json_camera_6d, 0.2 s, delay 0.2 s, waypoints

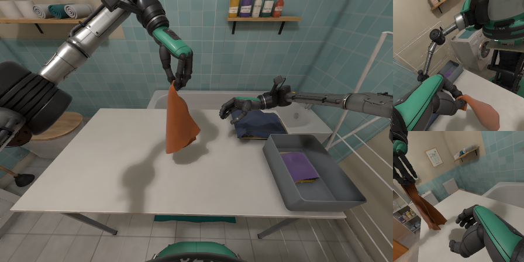R 125 -54 546, -68 73 -6, -64 -55 53, 41, tips 15 19 124, 21 75 125, 4 75 125, -12 76 122, -27 77 110. L -59 -135 396, -6 79 61, -90 -30 31, 0, tips 17 -40 125, 21 -52 126, 8 -52 125, -12 -47 122, -28 -49 109. Base. Head 0 41. Camera 573, 0 -71 -70
{"right": {"position": [0.125, -0.054, 0.546], "rotation": [-0.358, -0.401, -0.843, -0.640, -0.552, 0.534], "gripper": 0.041, "thumb": [0.015, 0.019, 0.124], "index": [0.021, 0.075, 0.125], "middle": [0.004, 0.075, 0.125], "ring": [-0.012, 0.076, 0.122], "little": [-0.027, 0.077, 0.110]}, "left": {"position": [-0.059, -0.135, 0.396], "rotation": [-0.430, 0.534, -0.728, -0.901, -0.303, 0.310], "gripper": 0.000, "thumb": [0.017, -0.040, 0.125], "index": [0.021, -0.052, 0.126], "middle": [0.008, -0.052, 0.125], "ring": [-0.012, -0.047, 0.122], "little": [-0.028, -0.049, 0.109]}, "base": [0.000, 0.000, 0.000], "head": [-0.001, 0.721]}

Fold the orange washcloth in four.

{"right": {"position": [0.125, -0.053, 0.546], "rotation": [-0.357, -0.401, -0.843, -0.640, -0.552, 0.534], "gripper": 0.042, "thumb": [0.015, 0.018, 0.124], "index": [0.021, 0.075, 0.125], "middle": [0.004, 0.075, 0.125], "ring": [-0.012, 0.076, 0.122], "little": [-0.027, 0.078, 0.110]}, "left": {"position": [-0.060, -0.135, 0.396], "rotation": [-0.426, 0.531, -0.732, -0.903, -0.302, 0.306], "gripper": 0.000, "thumb": [0.021, -0.084, 0.098], "index": [0.018, -0.025, 0.112], "middle": [0.005, -0.039, 0.118], "ring": [-0.012, -0.047, 0.122], "little": [-0.028, -0.049, 0.109]}, "base": [0.000, 0.000, 0.000], "head": [-0.002, 0.722]}
